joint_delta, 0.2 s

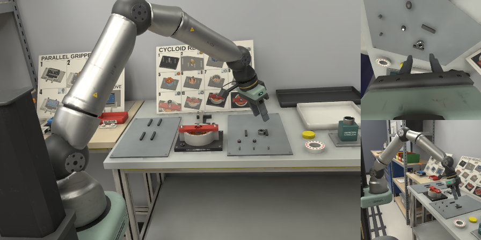R joints 37 36 -16 89 8 35 7, 464 -489 74, 19 -32 -93, 87 49 1, 44. Torso joints 478. Base. Camera -603 -403 518, 91 16 -39, 14 -99 -10

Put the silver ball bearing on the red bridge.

R505510505503504483494500 B500500500
